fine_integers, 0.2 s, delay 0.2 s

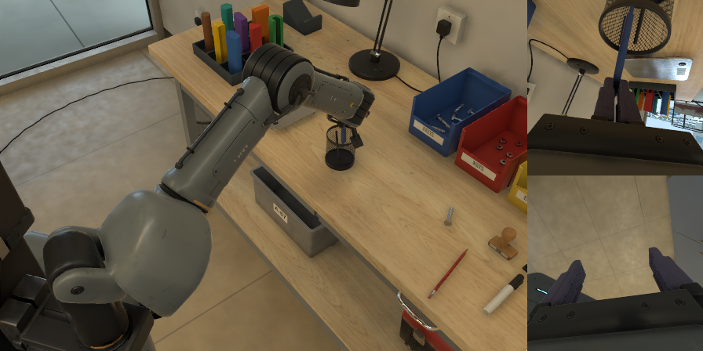R 318 -31 372, 1 7 -100, 69 -72 -4, 94. L 229 924 161, -17 74 -65, -95 -29 -9, 10. Base. Camera 382 -184 1046, -23 66 -71, 96 29 -4
31813,-3146,37215,-28573,-11533,-522,9400,22912,92446,16064,-19896,14115,8296,958,0,0,0

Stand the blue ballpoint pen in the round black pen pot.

31817,-3138,37218,-28569,-11532,-527,9400,23552,91653,12243,-19882,14105,8277,699,0,-27,3
